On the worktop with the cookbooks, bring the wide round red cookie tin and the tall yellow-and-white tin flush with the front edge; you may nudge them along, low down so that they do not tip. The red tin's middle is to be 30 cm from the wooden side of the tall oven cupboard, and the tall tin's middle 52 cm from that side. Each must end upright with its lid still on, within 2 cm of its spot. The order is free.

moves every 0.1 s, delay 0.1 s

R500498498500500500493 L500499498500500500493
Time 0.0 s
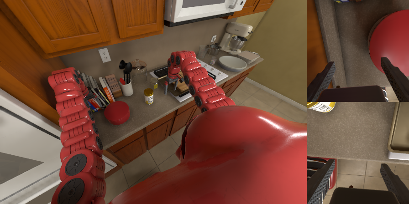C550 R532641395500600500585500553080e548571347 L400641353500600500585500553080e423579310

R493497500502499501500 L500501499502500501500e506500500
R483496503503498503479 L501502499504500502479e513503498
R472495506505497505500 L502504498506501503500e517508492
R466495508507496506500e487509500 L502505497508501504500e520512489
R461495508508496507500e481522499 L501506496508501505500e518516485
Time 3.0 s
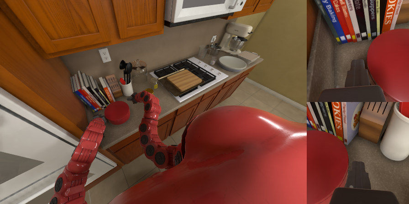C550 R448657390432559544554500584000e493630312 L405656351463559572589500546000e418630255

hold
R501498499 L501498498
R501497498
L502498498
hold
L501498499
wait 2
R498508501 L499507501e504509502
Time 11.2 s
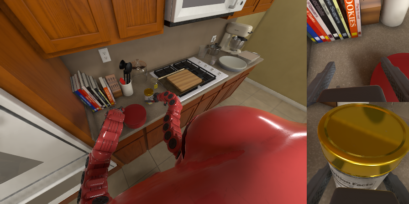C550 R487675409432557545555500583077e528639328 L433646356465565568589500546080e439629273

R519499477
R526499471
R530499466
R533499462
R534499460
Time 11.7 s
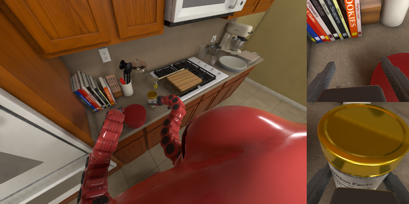C550 R496675399432557546556500583077e527641322 L433646356465565568589500546080e439629273

R535499459
R535499460
R532499462
R528499468
R522499474e520512484
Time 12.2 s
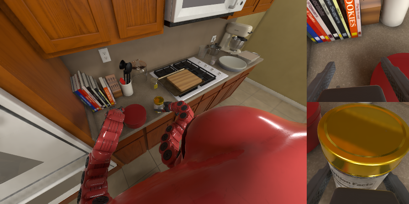C550 R509675384432557546556500583077e530645312 L433646356465565568589500546080e439629273

R515499484e519512489
hold
hold
hold
hold
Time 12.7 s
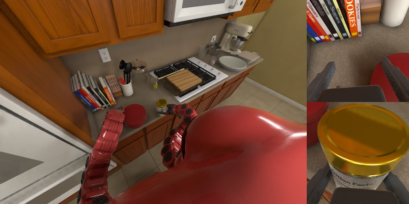C550 R513675379432557545555500583077e535649308 L433646356465565568589500546080e439629273

hold
R501499499500500500514
hold
hold
R500498499
R501498498
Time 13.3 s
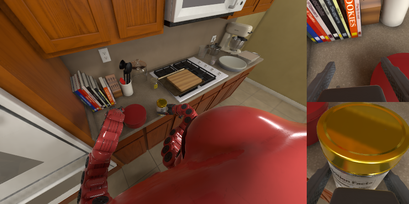C550 R514675379431557545555500583080e536649308 L433646356465565568589500546080e439629273

R505497495500500499500e508504496
R512497490e519508491
R521496485499500499500e532511485
R529494480499500499500e542511481
R537492475499500498500e551508477
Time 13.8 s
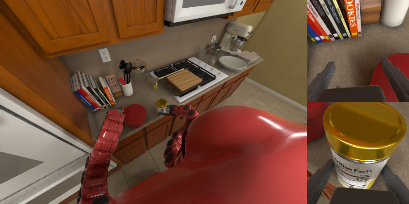C550 R518675376432558545555500583080e540651306 L433646356465565568589500546080e439629273

R540491471499500498500e555504474
R539491471499500498500e551500475
R533492475e543498479
R522494482e529497487
R512497490499499500500
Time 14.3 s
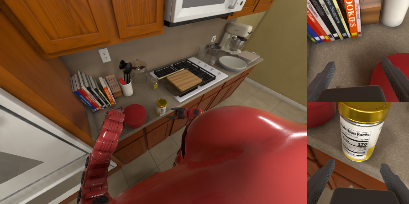C550 R532672367434560545556499583080e559653296 L432646356465565568589500546080e439629273

hold
hold
hold
hold
hold
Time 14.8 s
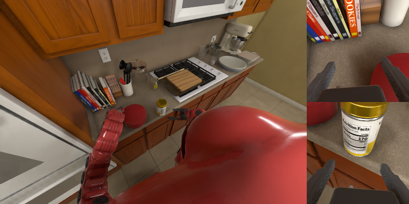C550 R534672365434560544555500583080e563652294 L432646356465565568589500546080e439629273

hold
hold
hold
hold
hold
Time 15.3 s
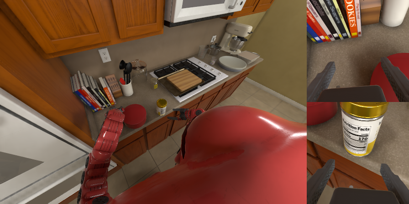C550 R534672365434560544555500583080e563652294 L432646356465565568589500546080e439629273

done
